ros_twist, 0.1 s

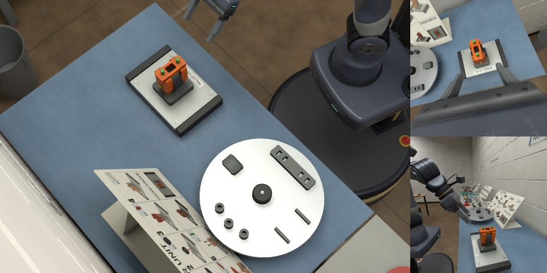R 504 -147 181, 58 15 -80, 26 -97 0, 80. Base. Camera 842 655 1482, -15 -37 -92, -90 44 -2

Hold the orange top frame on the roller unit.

twist: {linear: {x: -0.029, y: -0.009, z: 0.020}, angular: {x: 0.00, y: 0.00, z: 0.00}}
gripper: {position: 0.080}
cmd_vel: {linear: {x: 0.000, y: 0.000}, angular: {z: 0.00}}
